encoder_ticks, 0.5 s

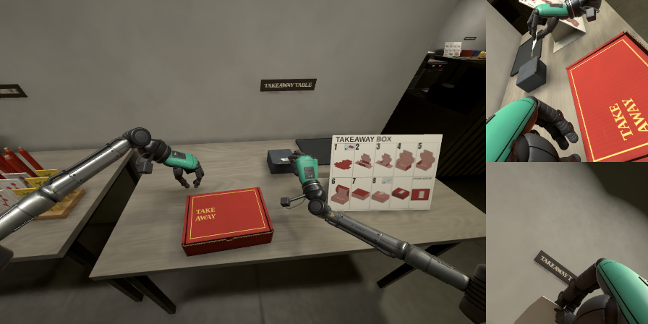R joints 30 48 -54 89 -81 -44 133, 632 -250 949, 92 2 -38, 38 1 92, 0, tips 15 41 123, 24 51 125, 7 51 125, -10 42 56, -22 41 51. L joints 61 40 -57 82 89 -69 -45, 543 132 934, 0 0 -100, -27 96 0, 12, tips 15 -33 125, 24 -60 125, 6 -60 125, -10 -40 66, -21 -39 59. Torso joints 300. Base. Head -5 35. Camera 119 -8 1366, 77 -7 -63, -9 -100 1
2393,2592,1439,3061,1124,1550,3563,0,15,41,123,24,51,125,7,51,125,-10,42,56,-22,41,51,2746,2508,1403,2981,3066,1264,1536,12,15,-33,125,24,-60,125,6,-60,125,-10,-40,66,-21,-39,59,300,0,0,2048,1992,2447

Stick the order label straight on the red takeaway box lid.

2338,2634,1457,3197,1165,1502,3475,0,16,54,119,22,42,122,5,44,121,-10,42,57,-21,41,51,2746,2508,1403,2981,3066,1264,1536,11,15,-33,125,24,-60,125,6,-60,125,-10,-40,66,-21,-39,59,300,0,0,2048,1992,2447
